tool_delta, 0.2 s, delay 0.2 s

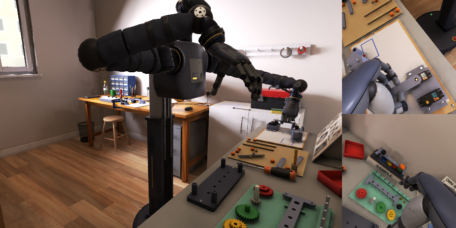R 171 74 574, 0 100 0, 81 0 -59, 96, tips 15 -12 123, 21 106 124, 4 106 125, -13 107 122, -28 104 102. L 651 325 1195, 4 91 41, 57 -36 74, 5, tips 18 -32 107, 18 -59 107, 7 -45 63, -10 -43 56, -22 -42 51. Base. Camera 388, 0 22 97, 100 0 0

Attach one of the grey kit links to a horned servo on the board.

R500500500t500500500 L499496501499505502495t500496497i500503499m500500500r500500500l501501501 B500500500
